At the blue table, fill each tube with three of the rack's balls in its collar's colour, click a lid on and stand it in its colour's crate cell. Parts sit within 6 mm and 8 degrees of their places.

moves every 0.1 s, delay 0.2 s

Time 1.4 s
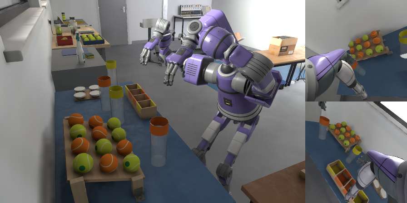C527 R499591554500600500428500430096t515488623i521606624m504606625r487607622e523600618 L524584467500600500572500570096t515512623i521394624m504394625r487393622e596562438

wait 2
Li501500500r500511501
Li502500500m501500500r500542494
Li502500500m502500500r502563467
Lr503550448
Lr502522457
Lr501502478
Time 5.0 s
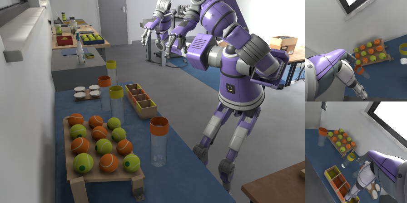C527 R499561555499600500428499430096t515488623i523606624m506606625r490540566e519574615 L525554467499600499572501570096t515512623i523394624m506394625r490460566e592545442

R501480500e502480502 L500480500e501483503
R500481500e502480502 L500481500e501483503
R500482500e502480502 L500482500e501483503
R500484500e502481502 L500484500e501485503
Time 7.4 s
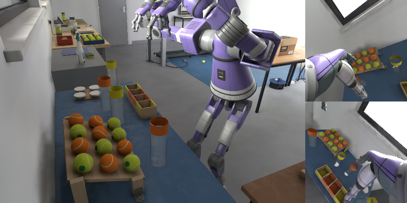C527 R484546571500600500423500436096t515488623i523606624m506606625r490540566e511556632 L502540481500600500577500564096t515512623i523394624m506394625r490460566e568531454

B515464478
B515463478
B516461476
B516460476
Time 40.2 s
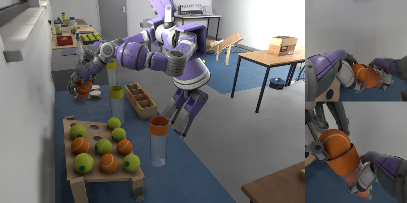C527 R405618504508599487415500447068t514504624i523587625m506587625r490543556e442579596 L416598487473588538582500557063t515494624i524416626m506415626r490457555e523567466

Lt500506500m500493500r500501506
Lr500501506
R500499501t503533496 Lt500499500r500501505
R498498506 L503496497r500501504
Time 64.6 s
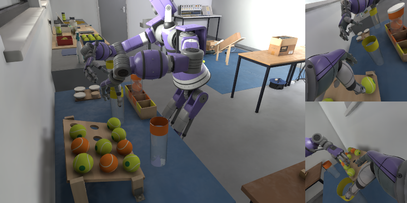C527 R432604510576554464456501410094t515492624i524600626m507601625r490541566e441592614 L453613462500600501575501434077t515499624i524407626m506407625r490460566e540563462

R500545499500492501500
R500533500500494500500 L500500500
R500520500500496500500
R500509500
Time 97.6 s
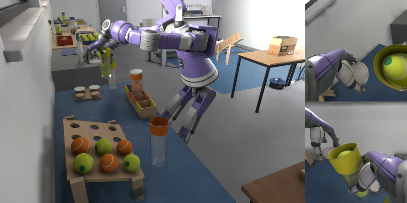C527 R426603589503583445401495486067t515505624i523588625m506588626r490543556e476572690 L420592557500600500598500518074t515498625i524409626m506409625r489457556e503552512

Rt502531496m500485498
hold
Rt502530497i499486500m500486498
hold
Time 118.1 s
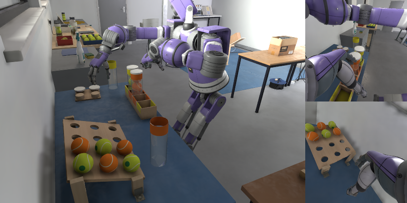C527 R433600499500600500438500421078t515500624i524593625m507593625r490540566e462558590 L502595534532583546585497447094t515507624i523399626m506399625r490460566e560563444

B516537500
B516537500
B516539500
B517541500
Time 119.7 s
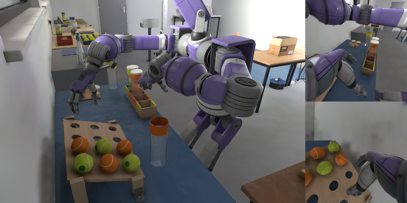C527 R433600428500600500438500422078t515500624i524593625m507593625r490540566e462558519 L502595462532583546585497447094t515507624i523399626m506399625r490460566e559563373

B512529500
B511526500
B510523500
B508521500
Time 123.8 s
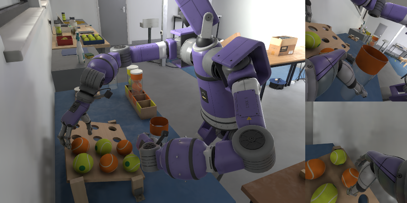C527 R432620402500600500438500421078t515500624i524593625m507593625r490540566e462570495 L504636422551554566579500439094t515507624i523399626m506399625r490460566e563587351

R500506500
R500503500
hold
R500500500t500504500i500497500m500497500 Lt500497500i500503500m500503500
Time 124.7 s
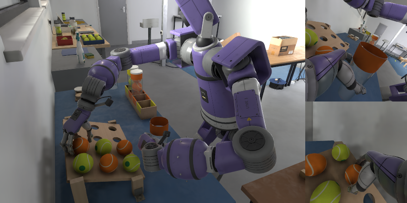C527 R432625402500600500438500422067t515506624i524589626m507588625r490540566e462571495 L505637423551554566579500439073t516497625i523409626m506409625r490460566e563587351

Rt500503500i500499500m500498500r500500501 Lt501473498i499511500m500512499r500500497
Rt501517499i499493500m500493499r500500498 Lt502466496i499516500m500517498
Rt502530495i499487499m499488497r500500497 Lr500500497
Rt502534493i499483499m499484497r500500497 Lt502466495i499518499m499519497r500500497
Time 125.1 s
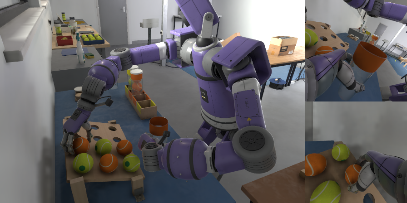C527 R432625402500600500438500422061t515510624i524586625m507586625r490540566e462571495 L505637423551554566579500439068t516494625i524411626m506411625r490460563e563587351

R500499500t502532493r500500497 L501499500i499517499
R500494500t501530494i499483499m500484497r500500497 L501494500r500500497
R500486500t501524496i499486499m500487498r500500497 L500487499
R501474500t501518497i499490499m500490498r500500497 L500478492498500499500t501465494m500518497r500499497
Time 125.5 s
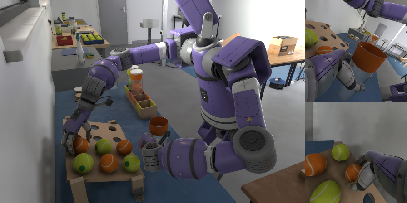C527 R432624402500600500438500422055t515514624i524585626m506584625r490540562e462570495 L505636423551554566579500439067t516494625i524412626m506412625r490460560e563587351

R502463498t501513498i499493499m500493499r500501497 L501473484495498498500
R507460492497503498500t501510499i500495500m500495500r500501497 L503479471491496495500
R515464484494507495500t500507500i500496500m500496500 L504487459487494493500r500499499
R522473477492509493500i500497500m500497500r500501499e503489489 L504493453485494493500
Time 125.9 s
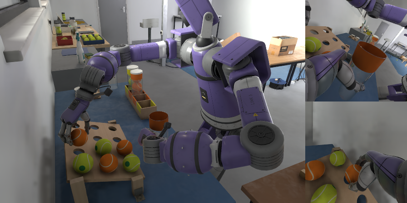C527 R433610401501600498437499423057t515512624i523585625m506584625r490541558e462564495 L506627416551558564581493441067t515494625i524412626m506412625r490459557e567580348

R526478472490511491500t500511499i500495500m500495499r500502499e504492485 L504494451484493493500
R527483472490512491500t501517498i499492500m500492499e505497484 L502495453484493492500
R527484472489512491500t502523497i499489500m500489498e505499483 L500495454484494492500
R528483471489512491500i499489499 L496495454484494492500
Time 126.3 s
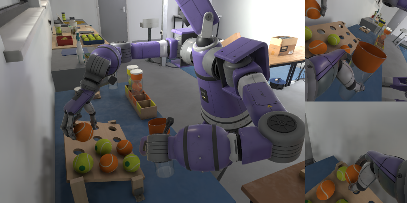C527 R444600389511598484425498434058t515512624i524585625m506584625r490543556e463561489 L507625395552566555584472454067t515494625i524412626m506412625r490458556e574572346

R528484471489512491500 L492495457485493494500t502466495i499516499r500499499
R526485473490511492500t501521497 L490495463487492498500
R523488477491509493500t501519497i499491499m500491498 L489495469488490503500
R517491483493507495500t501518498i499492500m500492499 L488495473489488507500
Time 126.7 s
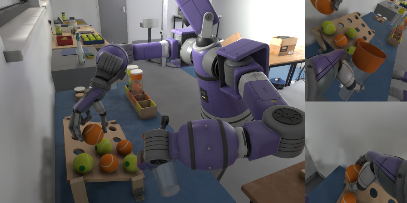C527 R456593376519592466415499448056t515513624i524584625m506584625r490543556e466561481 L504623376552572546586457472067t515494625i524412626m506412625r490457556e573569346

R510494490496504497500t501516498 L487496475489487508500
R504497496498502499500t501515498i499493500m500493499 L485496476489487509500
L483496477489487509500
L482496478490487509500e505495500
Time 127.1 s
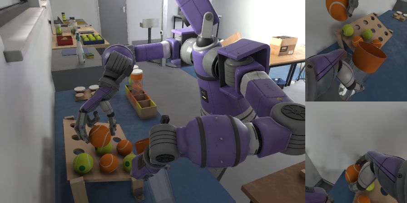C527 R461590371521588458411500454057t515512624i523585625m506584625r490543556e468562477 L498621365535584542593464495067t515494625i524412626m506412625r490457555e578566346

Rt501516498i500492500 L480496478490487509500e504495500
L480496478490487509500t502467495i498515499m500517497e502497500
L480497478489487508500e501499500
L479496478489487508500e499499500
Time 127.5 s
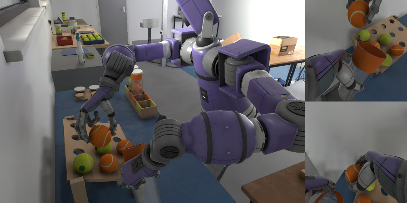C527 R461590371521588458411500455057t515512624i524585626m506584625r490543556e468562477 L489620355516593534596477517067t515494625i524412626m506412625r490457555e579565346

L479496480490487509500e498500500
L481497481490488508500e496501500
L483498483491489507500e495501500
L487499488493492505500t502468495e496501500
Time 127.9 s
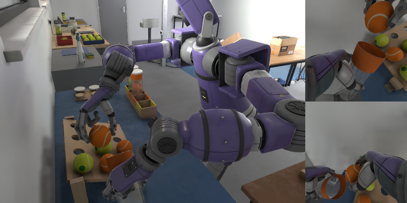C527 R461590371521588458411500455057t515512624i524585626m506584625r490543556e468561477 L480619346500598521592492537067t515494625i523412625m506412625r490457555e578565346

L492499493496495504500m500516497e498501500
Lt502469496i499514500
hold
L500500500499500500500
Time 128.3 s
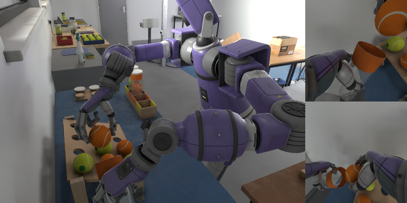C527 R461590371521588458411500455057t515512624i524585626m506584625r490543556e468561477 L476618342493599514589500545067t515494625i523412625m506412625r490457555e576565346

hold
Lt502468495i499515499
R501500499
R503503495
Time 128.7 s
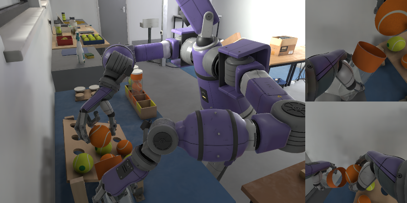C527 R461590371521588458411500454057t515512624i524585626m506584625r490543556e468561477 L476618342493599514589500545067t516494625i523412626m506412625r490457555e576565346

R505507489e505499489
R508512483e507494486
R510515480t502517498i499491500m500492499e509495484 Lt501470496i499514500
R509515483
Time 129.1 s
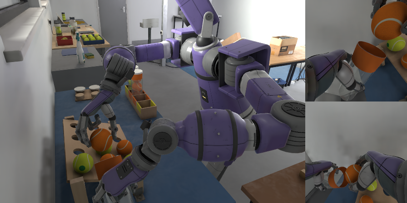C527 R463593367521588458411500454057t515512624i524585626m506584625r490543556e470561474 L476618342493599514589500545067t516494624i524412625m506412625r490457555e576565345

R506511489500500500500t501513499i499493500m500494499 Lt501471497i499513500m500515498
R503507495t500504500i500498500m500498500
Rt499500500i500501500m500501500
R500500500t500499500i500502500 Lt501469496i499514500
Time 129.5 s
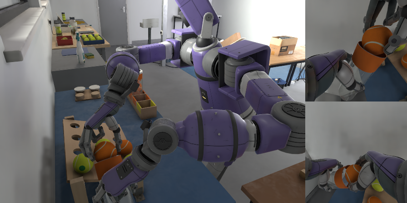C527 R466598361521588458411500454058t515512625i524585626m506584625r490543556e473562469 L476618342493599514589500545067t516494625i524412626m506412625r490457555e576566345

Rt500499500i500502500m500502500 Lt501467495i499515499m500516497
Rt500498500i500502500m500502500 Lt501466495i499516499m499517497
Rt500493500i500505500m500506500r500499501 Lt501465495
Rt500490500i500508500m500508500r500499505 Lt502466495
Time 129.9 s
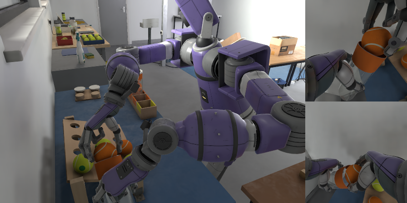C527 R466598361521588458411500454063t515509625i524588626m506587626r490543556e473562469 L476618342493599514589500545067t515494624i524412626m506412625r490457555e576566345

Rt500492500i500505500m500505500r500499505
Rt500497500i500501500r500499505 Lt502467495i499514499
R500499501r500499505
R498496504r500499504 Lt501468496m500516498
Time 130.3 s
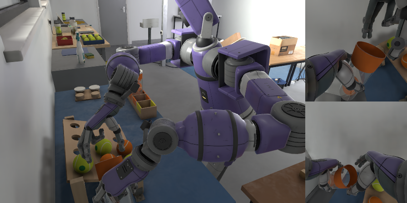C527 R466598361521588458411500454079t515500625i524594626m506594626r490542561e473562469 L476618342493599514589500545067t515494625i524413625m506412625r490457555e576566345

R496491509r500499503
R494488517501497501500 Lt501470496i499513500m500515498
R494489524501494502500
R496494525501489504500
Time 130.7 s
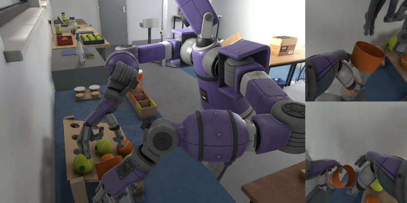C527 R464595365521589459412500453078t515500625i524593626m506594626r490540566e471560472 L476618342493599514589500545067t515494625i524412625m506412625r490457555e576566345

R499501523502485505500
R502507521503482506500e490500523
R503510520503482506500
R503510521503482506500
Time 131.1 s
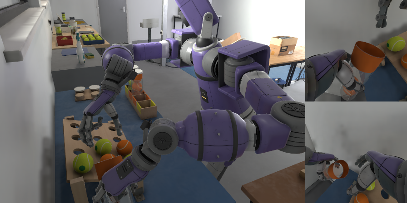C527 R464595376522591466423495436078t515500625i524593626m506594626r490540566e465560483 L476618342493599514589500545067t516494624i524412625m506412625r490457555e576566345

R503511522503482506500
R503510522503482506500
R504510521503482506500
R504511521503482506500
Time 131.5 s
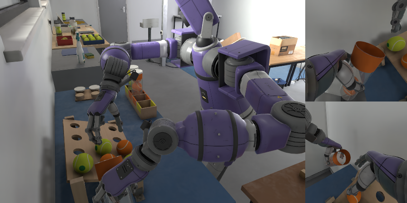C527 R465599385521595475443491418078t515500625i524593626m506594626r490540566e462562493 L476618342493599514589500545067t516494624i524412625m506412625r490457555e576566345

R504511521503482506500
R504510521503483505500e497501517
R504510522503482506500e497501517
R504510522502482506500e498503516
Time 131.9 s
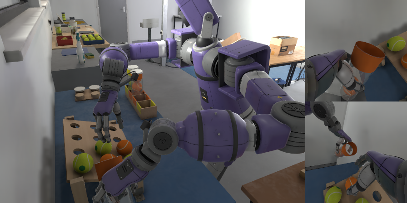C527 R467604395518597485467491406078t515500625i524593626m506594626r490540566e461564500 L476618342493599514589500545067t516494624i524412625m506412625r490457555e576566345

R504511522503482506500
R504510522503482506500
R504511522503482506500
R504510521503482506500
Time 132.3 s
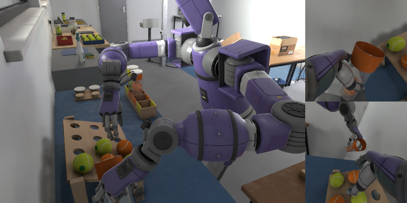C527 R468609404512599492494493400078t515500625i524593626m506594626r490540566e460565507 L476618342493599514589500545067t516494624i524412625m506412625r490457555e576565345

R504510521503483506500
R504510521503484506500
R503509518502485505500
R502506512502489503500
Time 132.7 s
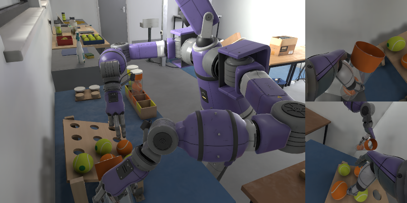C527 R470613414504600498520497402078t515500625i524593626m506594626r490540566e460567512 L476618342493599514589500545067t516494624i524412625m506412625r490457555e576566345

R501504508501494502500
R501501504501497501500
hold
hold
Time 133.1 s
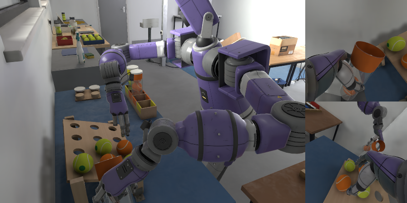C527 R470615418500600500531500405078t515500625i524593626m506594626r490540566e460568514 L476618342493599514589500545067t516494624i524412625m506412625r490457555e576566345

hold
R500505500
R500511500
R500521499e501507500
R499529499
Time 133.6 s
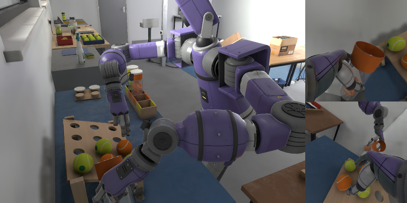C527 R470616418500600500531500405078t515500625i524593626m506594626r490540566e460569514 L476618342493599514589500545067t516494624i524412625m506412625r490457555e576565345

R499534499
R499535500 Lt500470496i499514500m501516497
R500532500
R500527500
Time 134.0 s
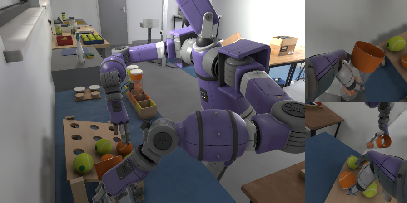C527 R470628417500600500531500405078t515500625i524593626m506594626r490540566e461576513 L476618342493599514589500545067t515494624i524412625m506412625r490457555e576565345

R500519500
R500513500 Lt501468495i498514499
R500506500
hold
